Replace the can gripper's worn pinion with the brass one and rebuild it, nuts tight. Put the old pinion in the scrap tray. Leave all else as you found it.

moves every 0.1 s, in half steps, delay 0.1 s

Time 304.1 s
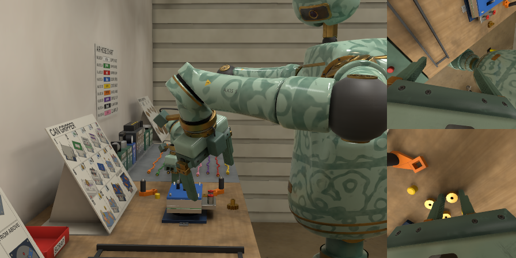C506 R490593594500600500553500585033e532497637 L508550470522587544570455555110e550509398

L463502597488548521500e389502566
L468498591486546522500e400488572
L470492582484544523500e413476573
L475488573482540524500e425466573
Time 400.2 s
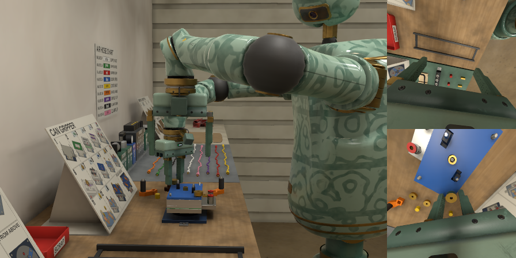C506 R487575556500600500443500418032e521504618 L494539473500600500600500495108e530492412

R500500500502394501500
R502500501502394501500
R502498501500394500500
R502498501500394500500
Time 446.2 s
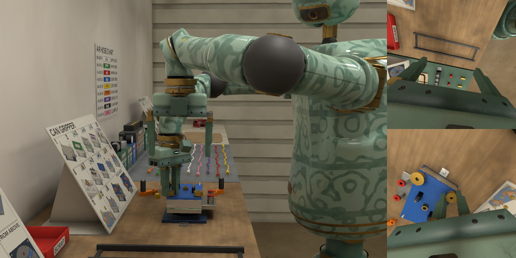C506 R486575525500600500429500430022e516501588 L493539473500600500600500495108e530492412

hold
hold
R502498501500498500515
R502498501500498500511
hold
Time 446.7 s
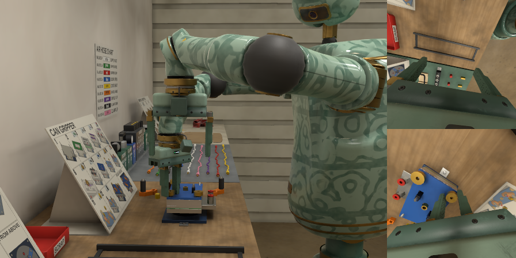C506 R486575525500600500429500429034e516500588 L494539473500600500600500495108e530492412

hold
R500500500500498500500
R501500498500470500500
R501500498500428500500
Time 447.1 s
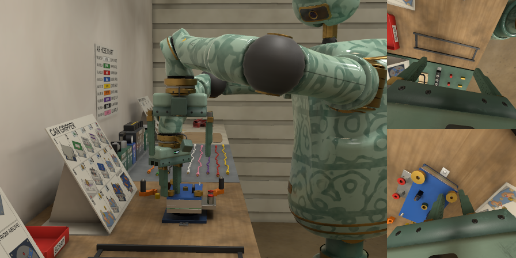C506 R486575525500600500437500423033e516500588 L494539473500600500600500495108e530492412

R503498500500404500500
R503498500500398500500
R502498501500398500500
R500498503500400500500
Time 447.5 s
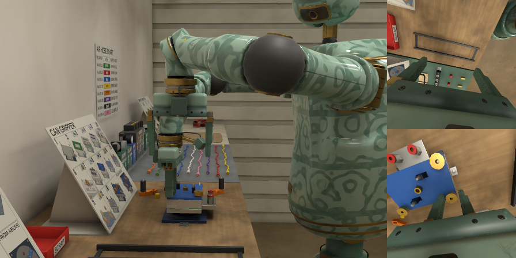C506 R486575525501600501507501400033e516498587 L494539473500600500600500495108e530492412

R500498500500400500500
R500498500499400502500
R502486501500428500500
R502470501500466500500
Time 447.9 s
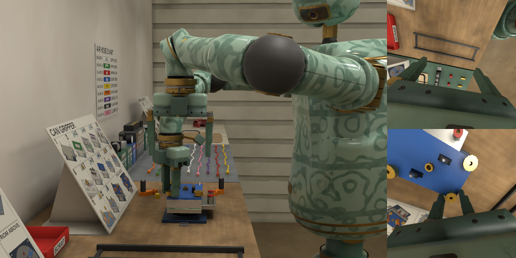C506 R486574525500600500568500427033e516495587 L494539473500600500600500495108e530492412

R502452510500480500500
R505442522500476500500
R510462547500470500500
R515494573500466500500
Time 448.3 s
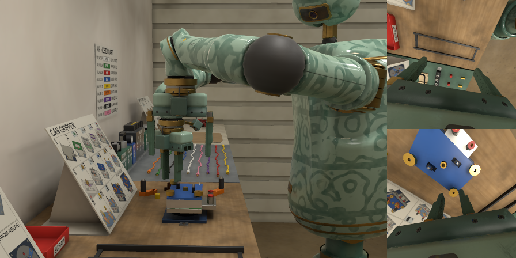C506 R487564531500600500581500441033e517488593 L494538473500600500600500495108e530492412

R516514587500464500500
R516520589500464500500
R517520588501464498500
R517518588501464498500
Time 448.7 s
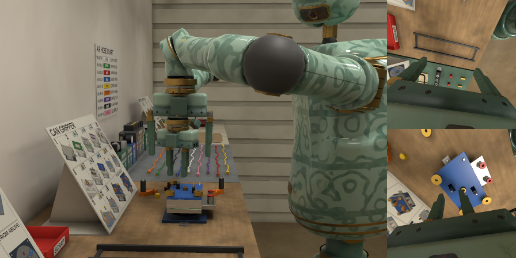C506 R491568550500600500594500466033e520487611 L494539474500600500600500495108e530492411

R519520589502464501500
R519520589502464501500
R517522588501464498500
R516524584501464498500
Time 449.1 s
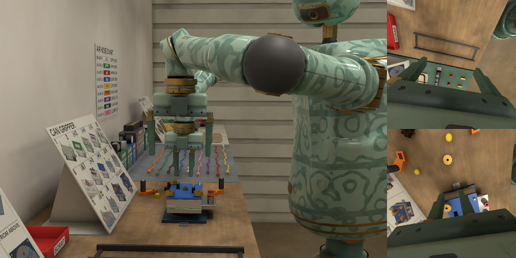C506 R495572569500600500600500494033e527487627 L494538474500600500600500495108e530492411

R513540571501464498500
R512558554503466500500
R506560534502474501500
R501548514500482500500
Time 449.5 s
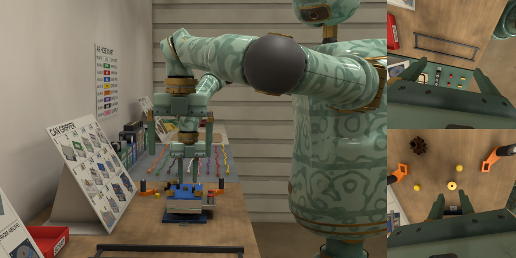C506 R498584581500600500598500518033e531492634 L494539474500600500600500496108e530492411

R502528504500490500500
hold
hold
hold
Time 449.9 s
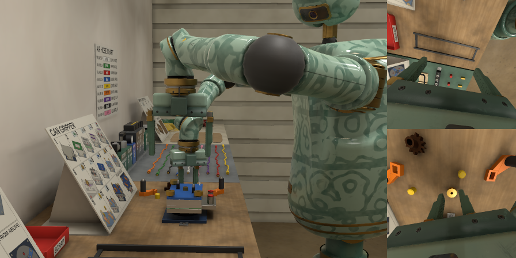C506 R498587582500600500597500523033e531494634 L494538474500600500600500495108e530492412

R500500500
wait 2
R501510498
R503520500
R502524501
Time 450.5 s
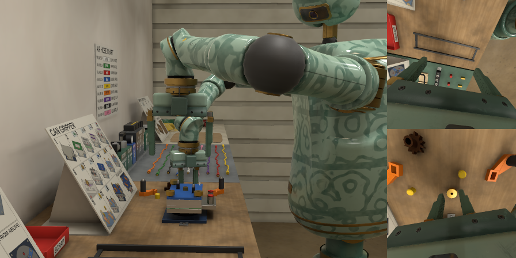C506 R498590582500600500597500523033e530496634 L494538473500600500600500495108e530492412

R500522500
R501514498
R503506500
hold
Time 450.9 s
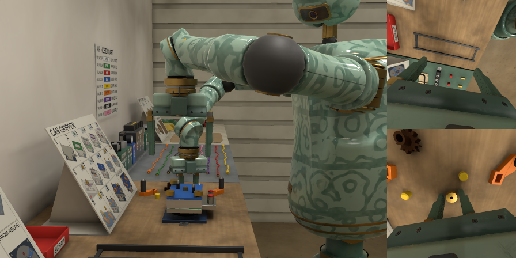C506 R498593582500600500597500523033e530498633 L494539473500600500600500495108e530492412

hold
R500498500500500500467
hold
hold
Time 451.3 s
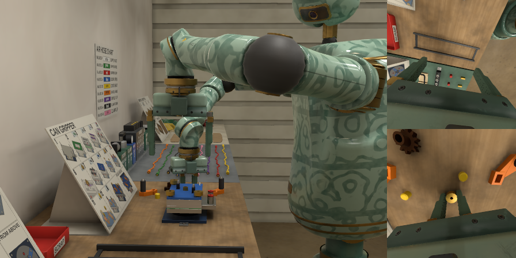C506 R498593582500600500597500523024e530498633 L494539473500600500600500495108e530492412

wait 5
R500484500500496500500
R501468498500490500500
R506462490500478500500
R509462476500470500500
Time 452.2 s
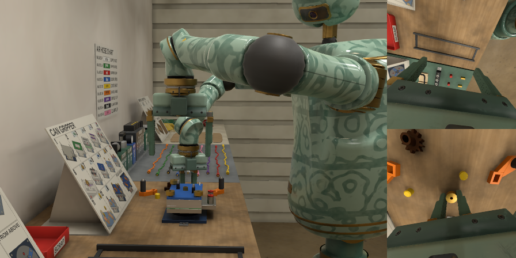C506 R498589581500600500596500528024e530494633 L494539474500600500600500495108e530492412

R510466469501466498500
R510468467501464498500
R513470466500464500500
R513470466500466500500
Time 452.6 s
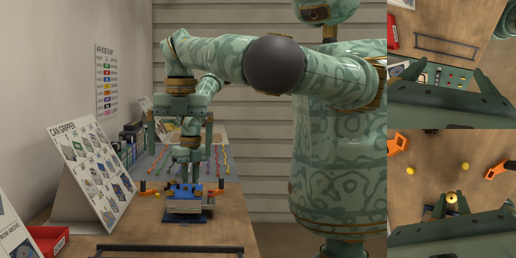C506 R500581575500600500585500553024e528489630 L494539473500600500600500496108e530492412

R513470466500466500500
R513470466500464500500
R511472465500464500500
R511470465500466500500
